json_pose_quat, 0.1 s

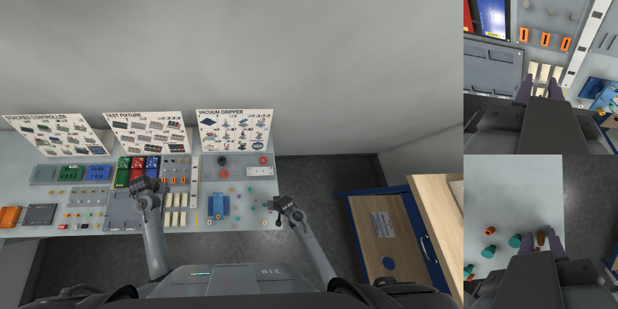R 207 -245 20, 0 0 -100, 0 -100 0, 32. L 299 348 157, 0 0 -100, 1 -100 0, 34. Base. Camera 212 -2 981, 31 -1 -95, -3 -100 0
{"right": {"position": [0.207, -0.245, 0.020], "rotation": [0.002, -1.000, -0.001, -0.001], "gripper": 0.032}, "left": {"position": [0.299, 0.348, 0.157], "rotation": [0.001, 1.000, 0.003, 0.002], "gripper": 0.034}, "base": [0.000, 0.000, 0.000]}

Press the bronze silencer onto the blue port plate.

{"right": {"position": [0.208, -0.245, 0.017]}, "left": {"rotation": [0.001, 1.000, 0.002, 0.002]}}
